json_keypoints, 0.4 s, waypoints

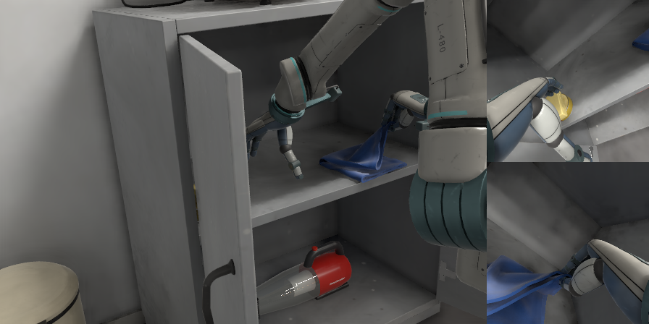R 585 -320 105, 66 -8 -75, 74 -10 67, 1, tips 14 36 123, 21 52 120, 4 51 125, -12 48 120, -28 50 106. L 551 78 116, 0 0 -100, -100 -1 0, 93, tips 15 25 115, 22 -118 109, 4 -120 113, -13 -121 110, -29 -115 88. Camera -177 673 492, 76 -54 -36, -60 -80 -7
{"right": {"points": [505.2, -310.6, 194.6, 576.9, -318.6, 98.1, 592.1, -320.7, 111.8], "thumb": [14.4, 36.3, 123.2], "index": [21.0, 52.4, 120.4], "middle": [3.9, 51.5, 124.8], "ring": [-12.4, 47.6, 119.7], "little": [-27.8, 49.7, 105.6]}, "left": {"points": [551.2, 77.2, 235.9, 494.7, 76.8, 115.8, 607.7, 78.3, 115.9], "thumb": [14.8, 24.8, 114.9], "index": [21.5, -118.5, 109.2], "middle": [3.9, -120.2, 113.0], "ring": [-12.6, -120.8, 109.7], "little": [-28.8, -114.8, 87.8]}}

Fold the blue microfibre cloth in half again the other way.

{"right": {"points": [510.8, -309.9, 200.6, 582.7, -317.9, 104.3, 597.5, -319.9, 117.6], "thumb": [17.4, 56.0, 115.3], "index": [20.6, 45.2, 118.3], "middle": [4.6, 43.0, 120.7], "ring": [-12.4, 48.3, 119.6]}, "left": {"points": [551.5, 77.8, 236.0, 495.4, 77.4, 116.0, 607.7, 78.9, 116.1], "thumb": [14.4, 25.8, 114.2], "index": [21.5, -118.8, 109.2], "middle": [4.0, -120.4, 113.5], "ring": [-12.6, -122.5, 109.0], "little": [-28.4, -114.7, 87.6]}}
